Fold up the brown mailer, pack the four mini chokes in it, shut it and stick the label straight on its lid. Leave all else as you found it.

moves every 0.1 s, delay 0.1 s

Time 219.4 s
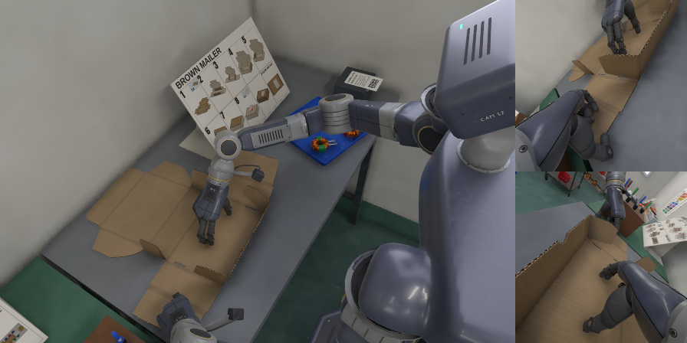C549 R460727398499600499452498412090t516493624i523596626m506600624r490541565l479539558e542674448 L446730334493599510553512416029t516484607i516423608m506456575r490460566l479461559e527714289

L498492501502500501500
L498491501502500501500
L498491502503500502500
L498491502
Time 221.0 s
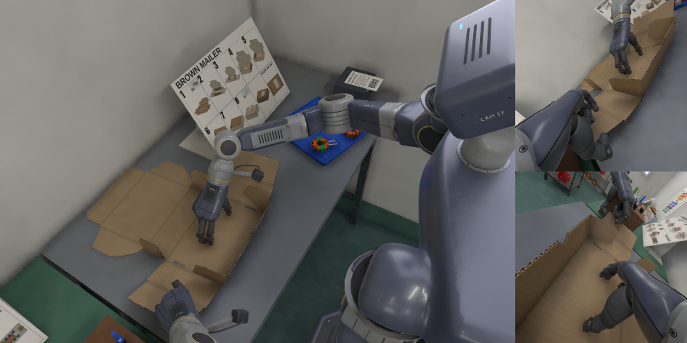C549 R460727398499600499452498412090t516493624i523596626m506600624r490541565l479539558e542674448 L447716337487596524545527415028t515483607i516423608m506456575r490460566l479461559e526713287

L505481513502505501500t500499499
L508481515502506500500
L509480518502506500500t500499499
L511480521502506501500t500501500
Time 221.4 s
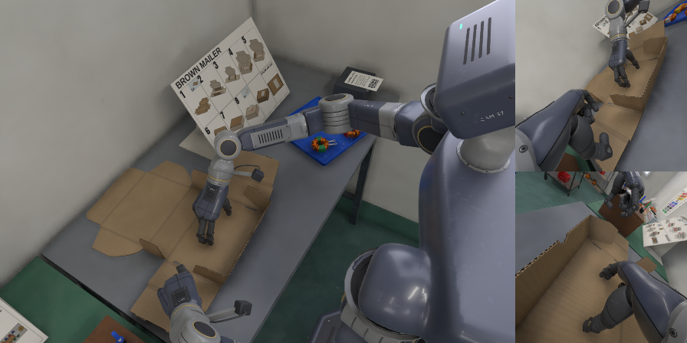C549 R460727398499600499452498412090t516493624i523596626m506600624r490541565l479539558e542674448 L450707343488595528537530412027t515482606i516423608m506456575r490460566l479461559e521711284

L513481523503507501500t501502501
L514485525503507500500
L515488527502506500500e488496498
L514492525501505500500
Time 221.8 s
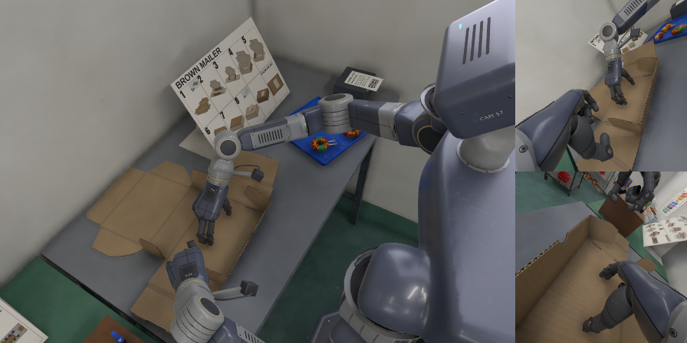C549 R460727398499600499452498412090t516493624i523596626m506600624r490541565l479539558e542674448 L456700355490594532528533410029t516484607i516423608m506456575r490460566l479461559e515710283

L512495519500503500500
L511497505498501500500
L510495492496500499500
R504518501 L505485490494498498500
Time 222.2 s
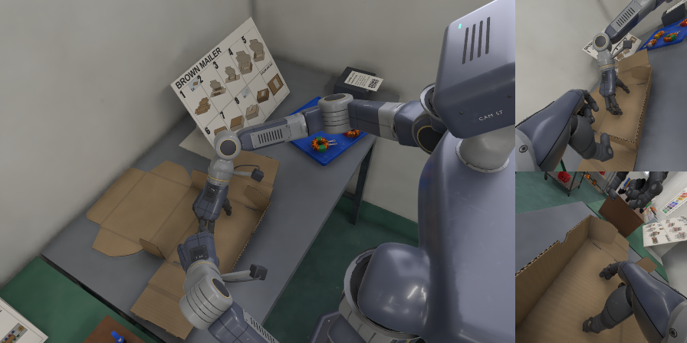C549 R460727398499600499452498412090t516493624i523596626m506600624r490541565l479539558e542674448 L462698358491595529526531408029t516484607i516423608m506456575r490460566l479461559e513709283

L500476493493497498500
L498483498
L498494500
hold
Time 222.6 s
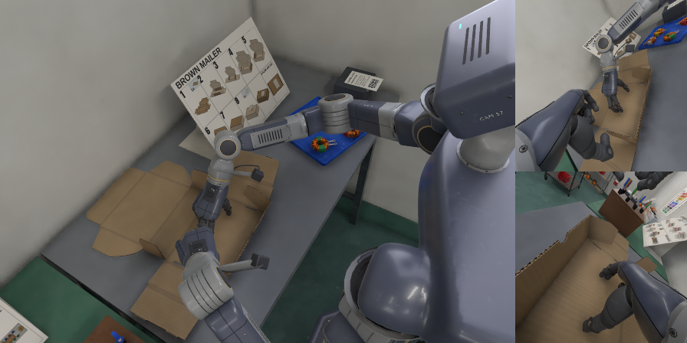C549 R460727398499600499452498412090t516493624i523596626m506600624r490541565l479539558e542674447 L462691355492597523529524407029t516484607i516423608m506456575r490460566l479461559e504704280

hold
L500501501
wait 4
L499500500
hold
hold
hold
L492515486498496499500
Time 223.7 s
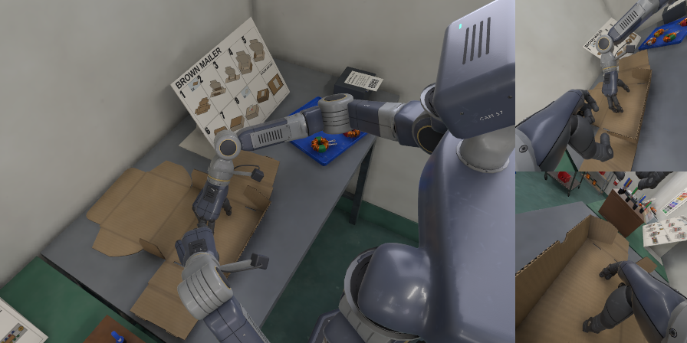C549 R460727398499600499452498412090t516493624i523596626m506600624r490541565l479539558e542674447 L462691355493597523529525407029t516484607i516423608m506456575r490460566l479461559e504704280

L483529471496492498500
L480533466495491498500
L481532466495491498500e526509499
L481532467495491498500e523507500
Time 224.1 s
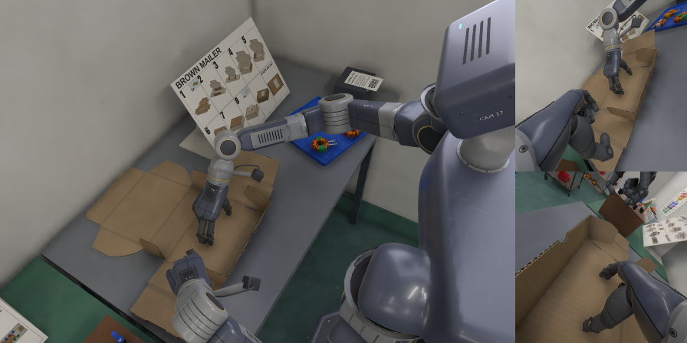C549 R460727398499600499452498412090t516493624i523596626m506600624r490541565l479539558e542674447 L455704341493598517542518411029t516484607i516423608m506456575r490460566l479461559e516709280

L480532469495491499500e519506503
L483533476496493499500e517507506
L487534484498496499500e516507508
L492534493499498500500
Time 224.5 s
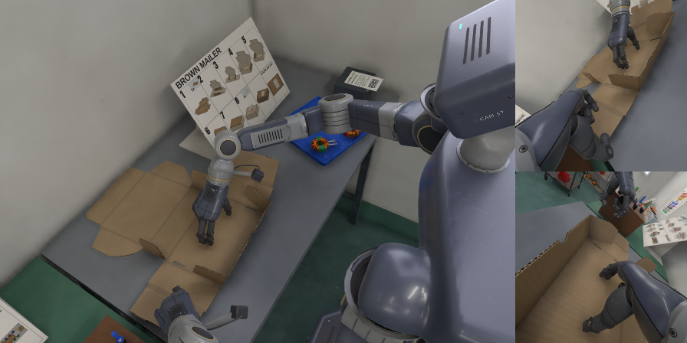C549 R460727398499600499452498412090t516493624i523596626m506600624r490541565l479539558e542674447 L448719329494599511551513415029t516484607i516423608m506456575r490460566l479461559e524712283

L494532500499499500500
L495526504
L495519504
L494511505
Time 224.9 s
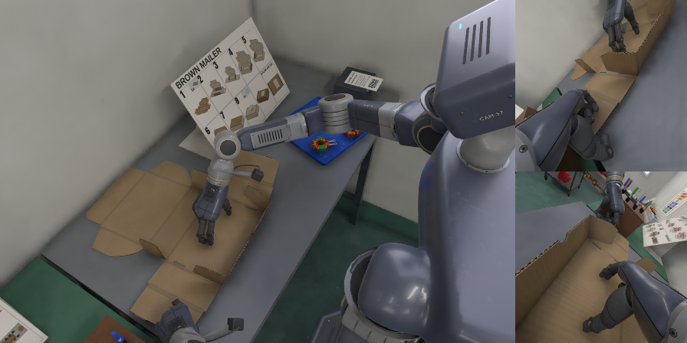C549 R460727398499600499452498412090t516493624i523597626m506600624r490541565l479539558e542674447 L446731330494599511551512415029t516484607i516423608m506456575r490460566l479461559e528713287

L492504506
L490504506
L490502506
L493498504502500501500
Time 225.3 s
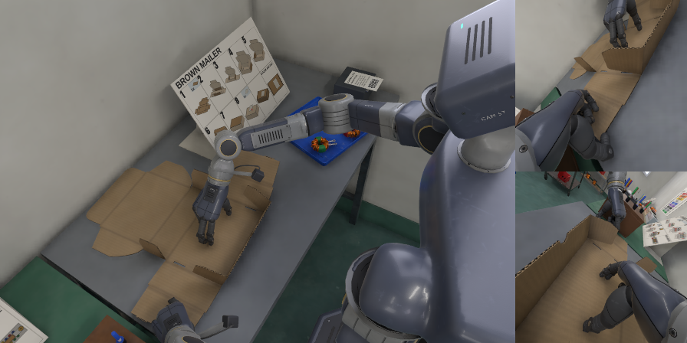C549 R460727398498600499452498412090t516493624i523597626m506600624r490541565l479539558e542674447 L443731331494599510552511415030t518485607i516423608m506456575r490460566l479461559e524712285

L497492503505500503500t498499499
L500485504506501503500t497498499
L502481505506502503500
L502478507506503503500t497497498
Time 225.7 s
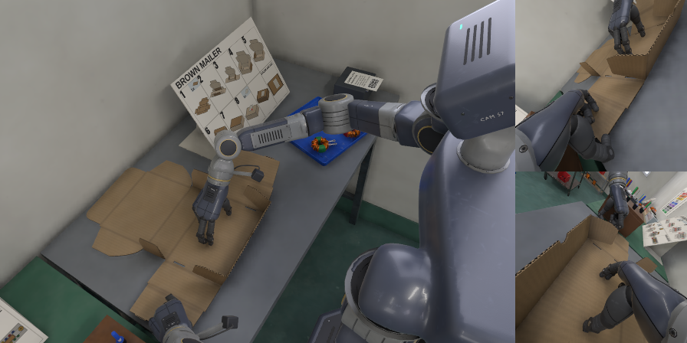C549 R459727398499600499452498412090t516493624i523597626m506600624r490541565l479539558e542674448 L443725332490598517550520415031t517486608i516423608m506456575r490460566l479461559e525713285

L502476509506504503500t498496498
L504473513505505502500t498496498e491496491
L507471517505506502500t498496498e487494489
L510470520504507501500
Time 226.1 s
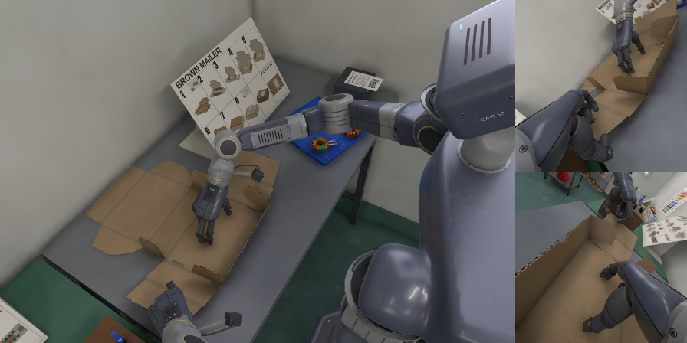C549 R459727398498600499451498413090t516493624i522597626m505599624r490541565l479539558e542674448 L445714337487596525543528414030t516484607i516423608m506456575r490460566l479461559e522711282

L511471522504507501500
L513473526503508501500
L515476529502508501500t499497499
L516480532502508500500
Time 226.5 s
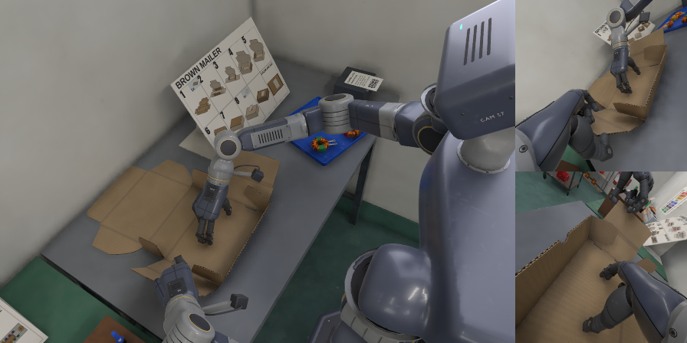C549 R459727398498600499451498413090t516493624i522597626m505600624r490541565l479539558e542674448 L451702347488595529533531411028t516483606i516423608m506456575r490460566l479461559e515709280

L516484533503507500500
L515489529502506500500t499499499
L514493522501504500500
L514497506499502500500t500501500
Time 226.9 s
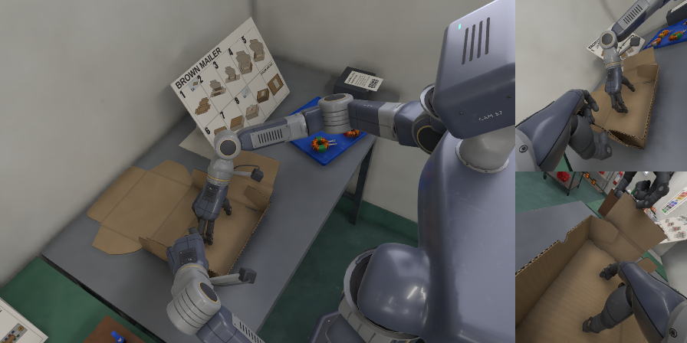C549 R459727398499600499452498413091t517493624i522597626m505600624r490541565l479539558e542674448 L457697359491594532525534409026t514481606i516423608m506456575r490460566l479461559e509707281

L513498491497500499500
L509486488494498498500t501502500e487490490
L505476493492497498500t501502501e468480487
L502482497495498499500e475484492
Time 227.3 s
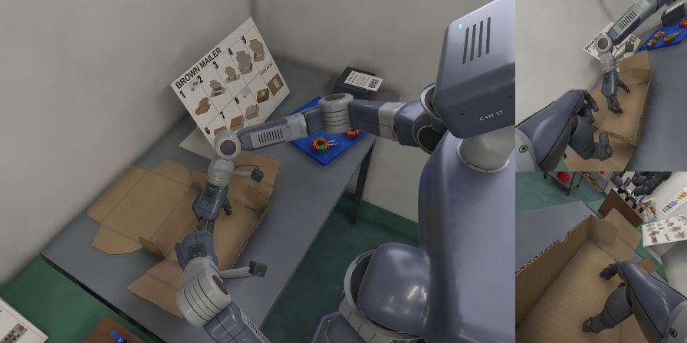C549 R459727398498600499452498413091t517493624i522597626m505600624r490541565l479539558e542674448 L461691356492597524528526407028t515482606i516423608m506456575r490460566l479461559e504703278

hold
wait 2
Lt501501501i500499502
Lt502505508i499493510
Lt502514515i498483516
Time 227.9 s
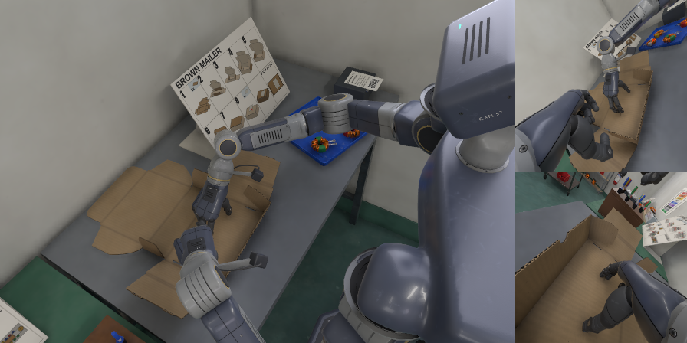C549 R459727398499600499452498413091t517493624i522597626m505600624r490541565l479539558e542674448 L461689355492597523528525407030t516484607i516422609m506456575r490460566l479461559e502702277

Lt498523515i499478514
Lt499523508i501484506
Lt499514502i501491501
Lt500506499i501495499
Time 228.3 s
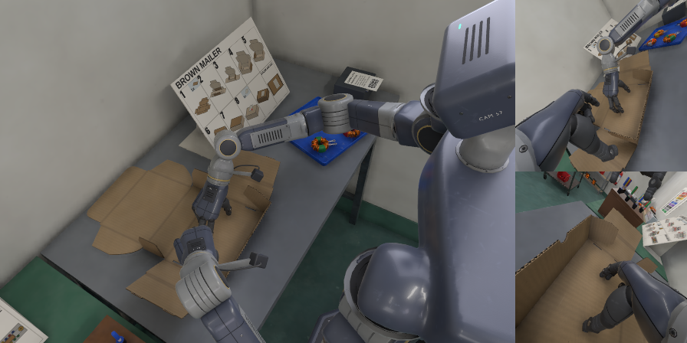C549 R459727398499600499452498413091t517493624i522597626m505600624r490541565l479539558e542674448 L461689355492597523528525407066t516508624i515399625m506456575r490460566l479461559e502702277

Lt499502499i500496499
hold
L496501502499502500500t499491501i499512502
L486502507496508499500t500482502i500518502
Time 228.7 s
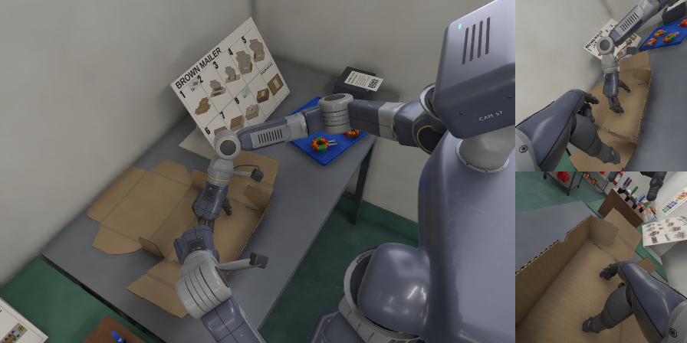C549 R459727398499600499452498413091t517493624i522597626m505600624r490541565l479539558e542674448 L461689355492597523528524407071t515511623i515395624m506456575r490460566l479461559e501701277

L476502512495515500500t500483501i500516501
L472501513494517500500t500487500i500511500
L472500513494517500500t500488500i500511500
L473501513495517500500t500487500i500512500
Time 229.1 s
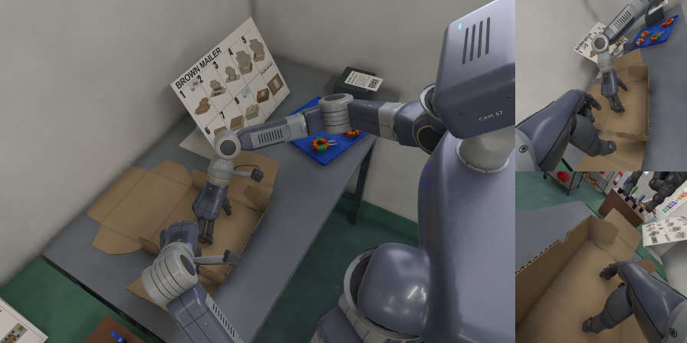C549 R459727398499600499452498413091t517493624i522597626m505599624r490541565l479539558e542674448 L451690359498599516507516402042t515492624i515414625m506456575r490460566l479461559e485690279

L471503515495517500500t500494500i500510500
L466505519494516501500t500497500i500505500
L462509523494514501500t500498500
L459514526495510501500i500501500
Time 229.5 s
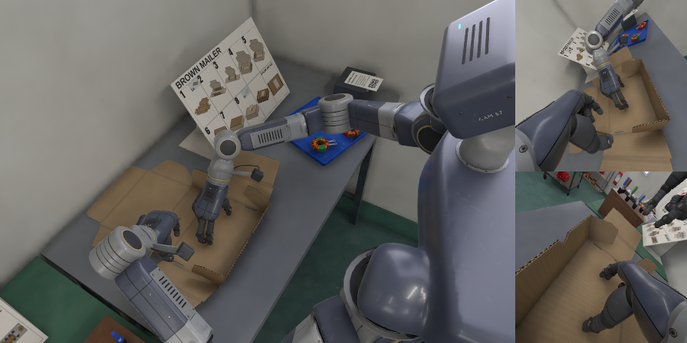C549 R459727398499600499452498413091t517493624i522597626m505599624r490541565l479539558e542674448 L437692366501600507482507402028t515484624i515425626m506456575r490460566l479461559e472677290

L459517528496506501500i500505499m500500499e482469538
L463517527497504502500i500501500
L466515524497503502500t500499500
L478511516
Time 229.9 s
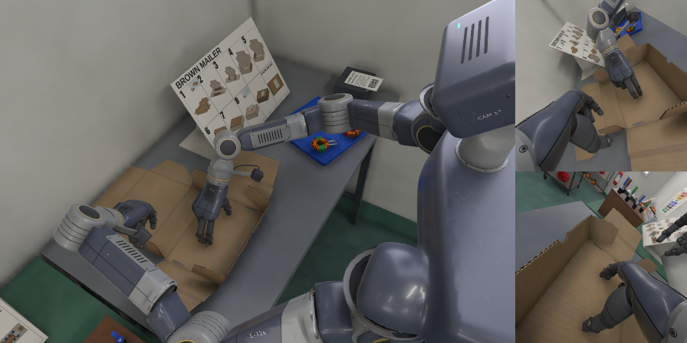C549 R459727398499600499452498412091t517493624i522597626m505599624r490541565l479539558e542674448 L419698377501600501472502404025t515482624i515427625m506456574r490460566l479461559e465663309

L491505507m500500501
hold
hold
hold
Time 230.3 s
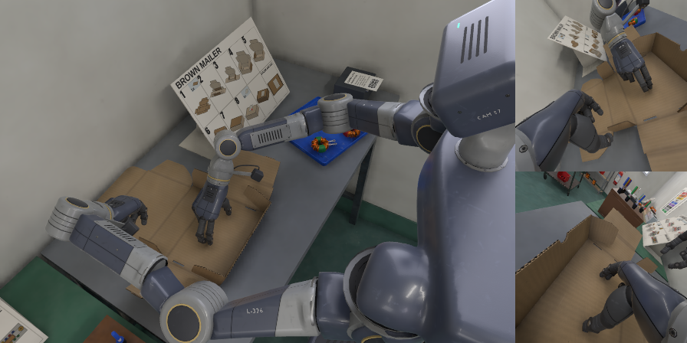C549 R459727398499600499452498412091t517493624i522597626m505600624r490541565l479539558e542674448 L415700380500600500471500404025t515481624i515426626m506457574r490460566l479461559e465661312

hold
L500514500
L501526500
L501530500
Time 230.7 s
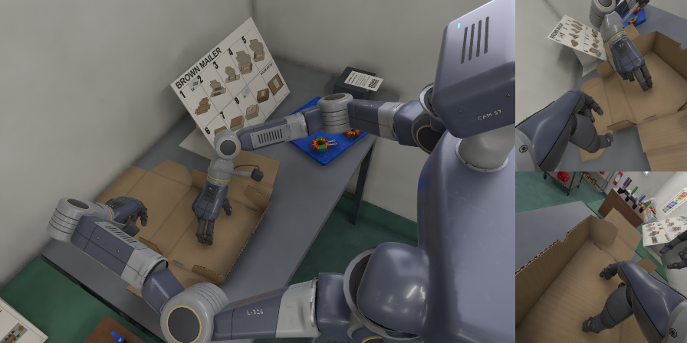C549 R459727398499600499452498413091t517493624i522597626m505600624r490541565l479539558e542674448 L415704379500600500471500404025t515481624i515426626m506457575r490460566l479461559e465664312

L499527501
L499522501
L500515501
L500508501
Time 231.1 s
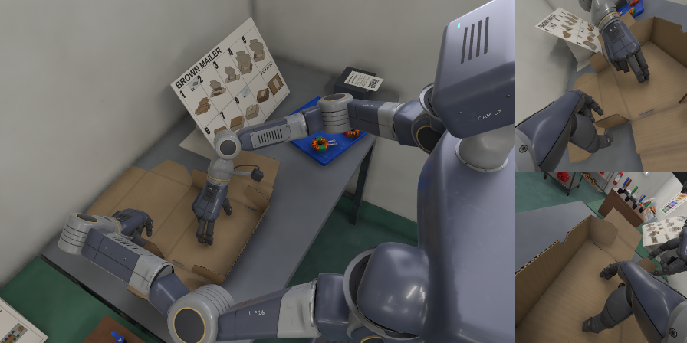C549 R459727398499600499452499413091t517493624i523597626m505600624r490541565l479539558e542674448 L415715380500600500471500404025t515481624i515426626m506457575r490460566l479461559e467667313

L500503500
hold
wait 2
Lt500495500i500505500
hold
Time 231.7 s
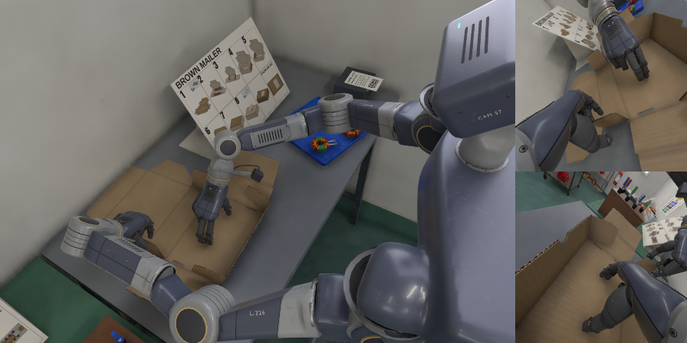C549 R459727398499600499452498413091t517493624i522597626m505600624r490541565l479539558e542674448 L415716380500600500471500404025t515481624i515426626m506457574r490460566l479461559e467667313

Lt500495500i500506500
Lt500495500i500506500
Li500506500
Lt500496500i500506500
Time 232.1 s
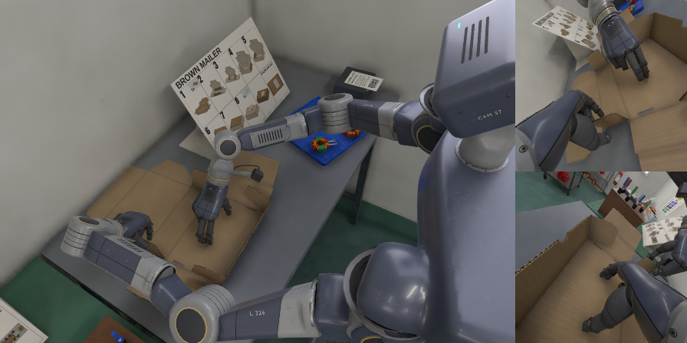C549 R459727398499600499452498413091t517493624i523597626m505600624r490541565l479539558e542674448 L415716380500600500471500404015t515475625i515433626m506457574r490460566l479461559e467667313

Lt500495500i500506500
Li500506500
Lt500495500i501506500
Lt500495500i501506500
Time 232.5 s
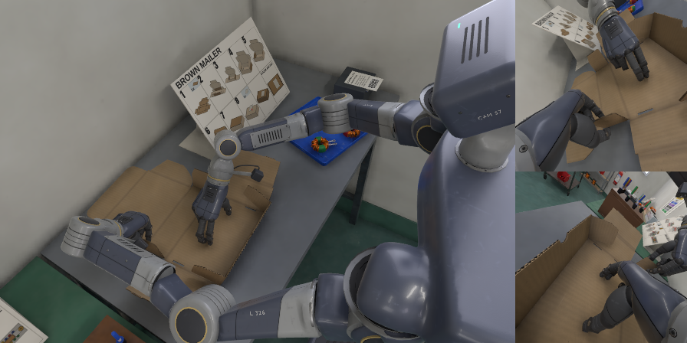C549 R459727398499600499452498412091t517493624i523597626m505600624r490541565l479539558e542674448 L415716380500600500471500404006t515470625i516440626m506457574r490460566l479461559e467667313

Lt500495500i501506500
Lt500495500i500502500
Lt500495500i500500499
Lt499495500
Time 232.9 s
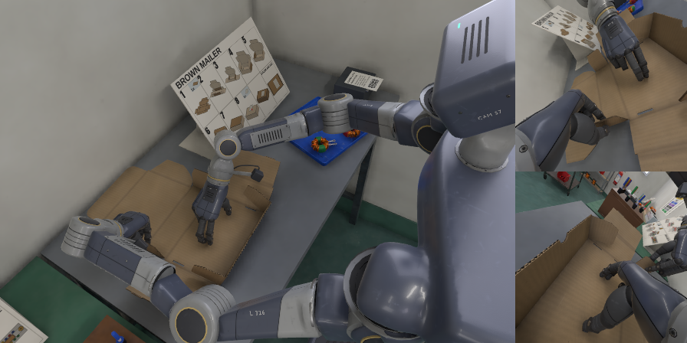C549 R459727398499600499452498413091t517493624i523597626m505600624r490541565l479539558e542674448 L415716380500600500471500404000t516464625i516445626m506457575r490460566l479461559e467668313

Lt499495500
Lt500496498i500504499m500500499
Lt501489496i502512497m500500497r500500498l500500498
Lt502483492i503518493r500500497
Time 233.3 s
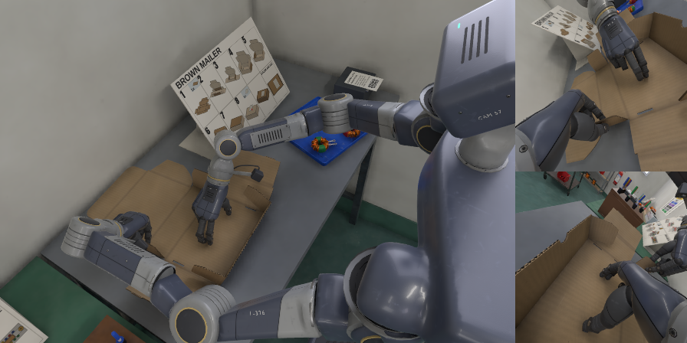C549 R459727398499600499452498412091t517493624i523597626m505600624r490541565l479539558e542674448 L415716379500600500471500404000t515461625i516445625m506456574r490460566l479461559e467668313

Lt502481492i503519492m500500497l501500497
Lt502481492m500500497r500500497
Lm500500497r500500497l501499498
Li499518491m500500497l500500498
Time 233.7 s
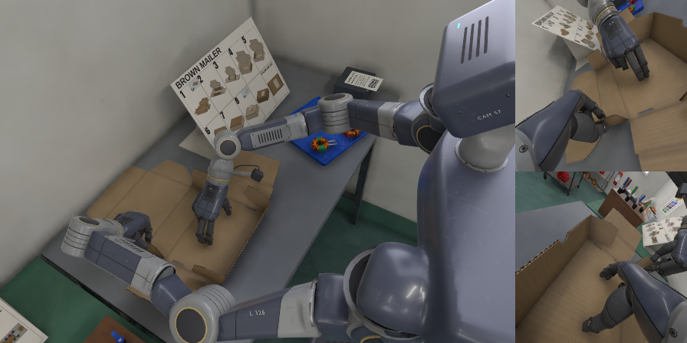C549 R459727398499600499452498412091t517493624i523597626m505600624r490541565l479539558e542674448 L415716380500600500471500404000t516460624i522448625m506456570r491460562l479460556e467668313

Lm500500497r500500497l500500498
L504498498501502503500
L512494496503504507500t503481492m500500497r499500497l500499498
L518492493505506510500e507522466
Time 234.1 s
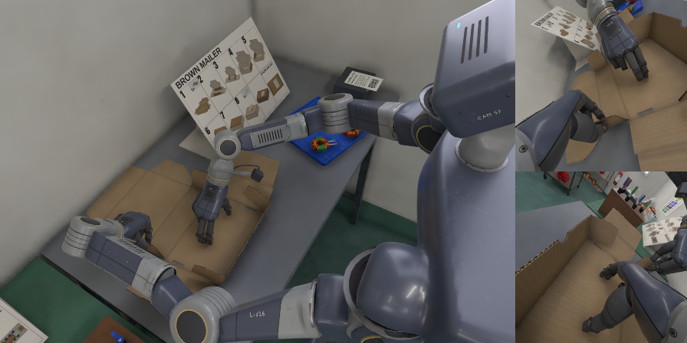C549 R459727398499600499452498412091t517493624i523597626m505600624r490541565l479539558e542674448 L416715379497600501470500405000t514460624i518448625m506456567r491460559l479460554e468672308

L520494490505507511500t505481492i502518492m500500497r500499498l500499498
L521497489505507511500
L522500489505506511500
L522505489505505510500t505482493m500499499r499499499l500499499
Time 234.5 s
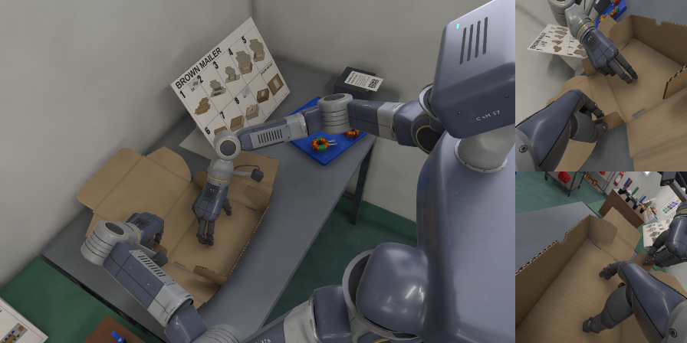C549 R460727398499600499452498412091t516493624i524597626m507600624r490541565l479539558e542674448 L424713376479597510461501408000t514459624i519447625m506456564r491459557l479459552e474682294

L521510489505504509500
L519516490504502509500
L518521490504501508500t506482493i501519491r500498499
L516524491504501508500e530525484
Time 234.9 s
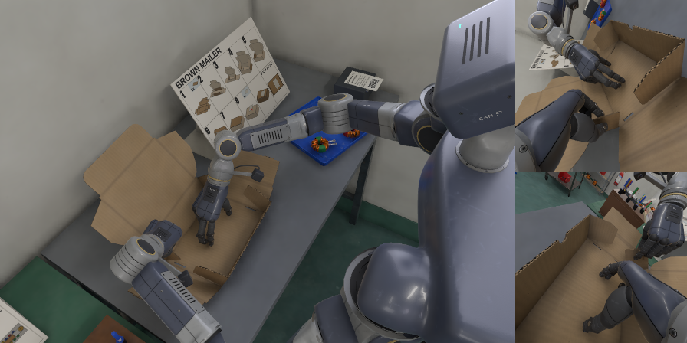C549 R460727398499600499452499412091t516493624i523597626m506600624r490541565l479539558e542674447 L432715372464591519457501410000t514459624i519447625m506455563r490459557l478458551e486693286

L514526493504501508500
L509522496503500506500
L503514500
hold
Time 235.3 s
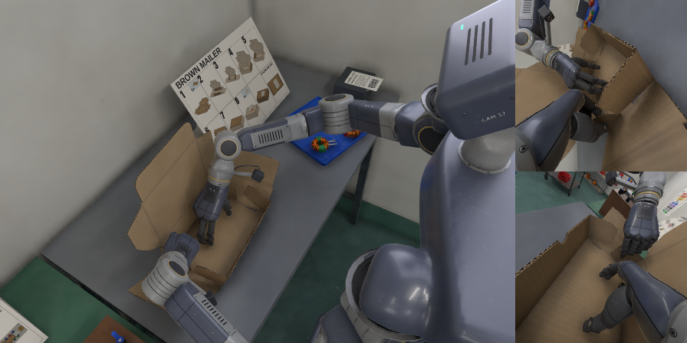C549 R460727398499600499452499412091t516493624i523597626m506600624r490541565l479539558e542674447 L438721370454585524457502410000t516460624i518448625m506455563r490457556l478458551e496701283

L498508501
hold
hold
R504495501501500498500t500515502i500494500m500493501r500500499e501493505
R505472501501501498500t500530502i500486501m500485501r500500498l500500498e501483510 Lt506482493
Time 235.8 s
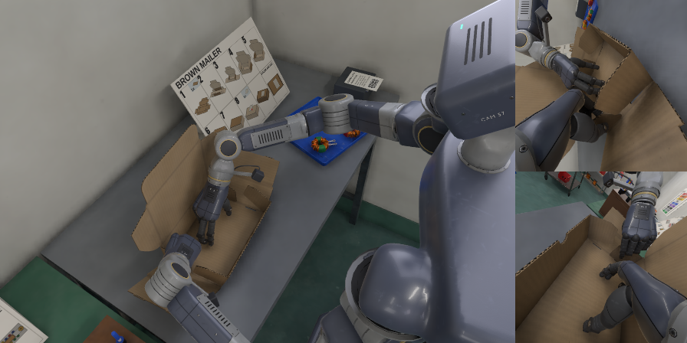C549 R461726398500600500452500412086t515497624i523596626m506599625r490541565l479539558e542673448 L438721370454585524457502410000t516460624i518448625m506455563r490457556l478458551e496701283

R503452500500502500500t502543497i499478500m500478499r500500497e500477512
R506447501501503500500t502541492i499478499m500479497r500500497l501501497e501475512
R501501499500500500500t499488499i501504499m500499500r500500503l501500503e500501499 L501499499500500500500
Rt498482501i501504499m500498501
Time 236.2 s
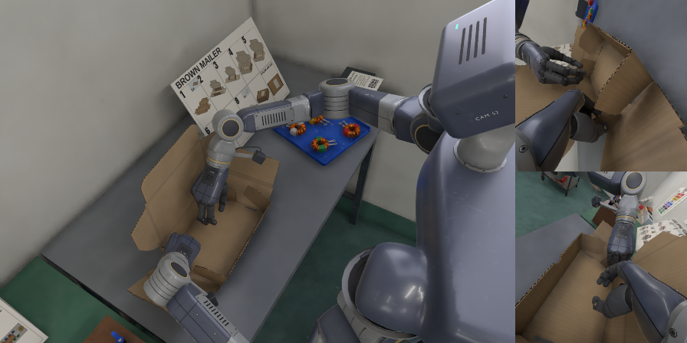C549 R461713399499600500450500413023t517537622i522574626m506576623r490540562l479540556e542666452 L438721370454585524457502410000t516460624i518448625m506455563r490457556l478458551e496701283

Rt498488503i501497500m500492502
Rt500502500i500488500m500489501l500500501
Rt500505500i500488500m500494500 L501503500
R501501500t500504500i500494500m500496500
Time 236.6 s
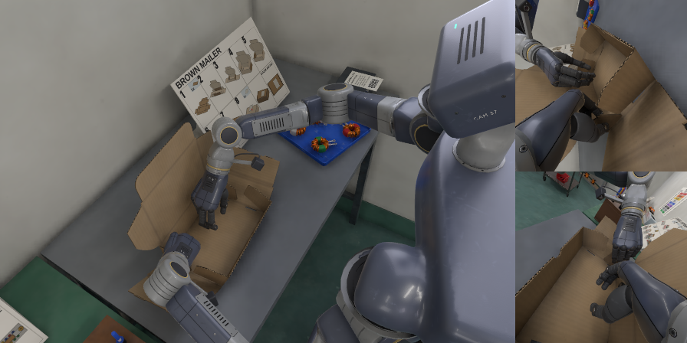C549 R461716398500600500451500413032t515523624i523570626m506570625r490541566l479539560e542668451 L437720370454585524457502410000t516460624i518448625m506455563r490457556l478458551e496701283

R506482505500503500500t501513497i500495498m500494498r500500499l500500499
R514447514500510500500t502527491i499489496m500486495r500500497l500500497e515476520
R521437523500515500500t500502500i500498500m500499500r500499500l501500500
R525457528500517500500t500506499i500495500m500496500r500500499l500500499
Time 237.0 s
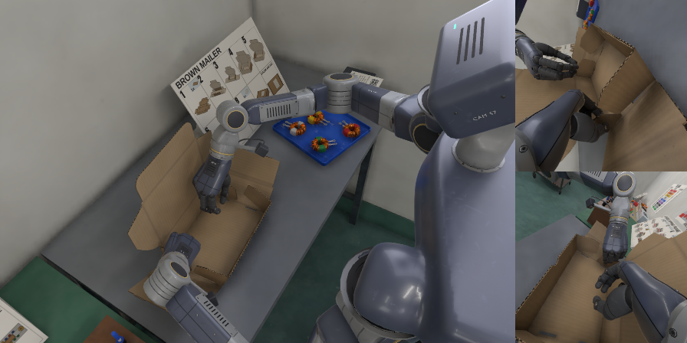C549 R466699404500600500440500420004t516542620i523561623m506560622r490540564l479539558e548660458 L437720370454585525457502410000t516460624i518448625m506455563r490457556l478458551e496701283

R526474531500518500500t499484505i501506502m500507503r500500502l500500502
R526478533500518499500e536489517
R528484534500517499500e537491514
R531494537500516500500e543499511
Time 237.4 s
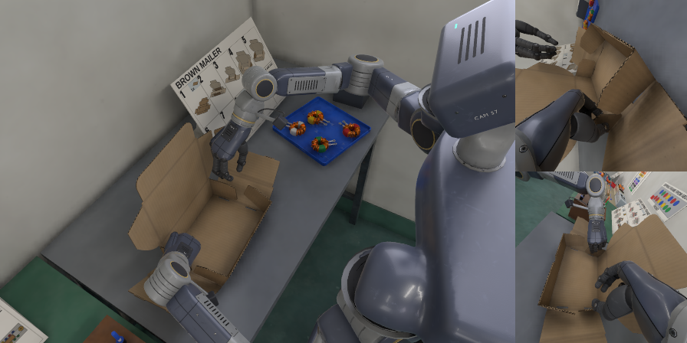C549 R477689419500600500420500440024t515527624i524566625m506567625r490540566l479539560e565656467 L438720370454585524457502410000t517460624i518448625m506455563r490457556l478458551e496701283

R533503539500515500500t500499500e546506507
R532510540500514499500e545509503
R531513541500513499500e543510499
R531513540500512500500e542510496
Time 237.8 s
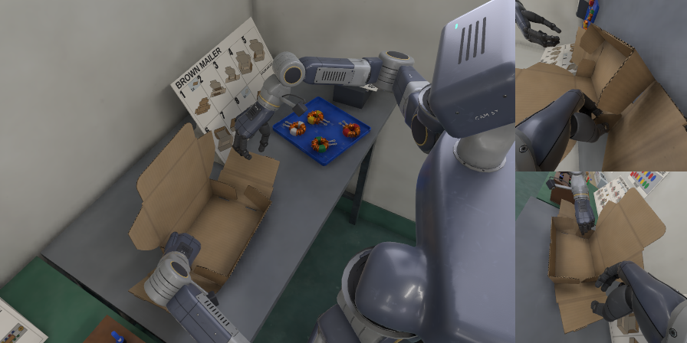C549 R490692438500600500409500459025t515526624i524567625m506567625r490540566l479539560e585660469 L438720370454585524457502410000t517460624i518448625m506455563r490457556l478458551e496701283

R531512539500512500500 Lt506481492
R532512538500513499500
R524509528500510499500
R511504512
